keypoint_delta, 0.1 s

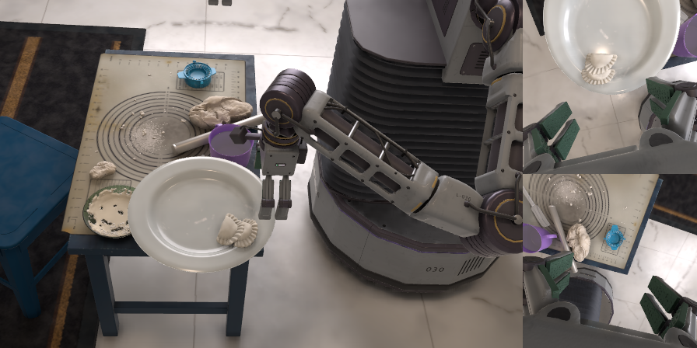R -28 827 1288, 0 100 0, -2 0 100, 112. L 88 919 769, -4 100 -2, -7 2 100, 112. Camera 1105, 6 75 66, 100 -8 0

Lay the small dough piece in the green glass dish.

R500500500500500500500500500 L469497524487499499495500500
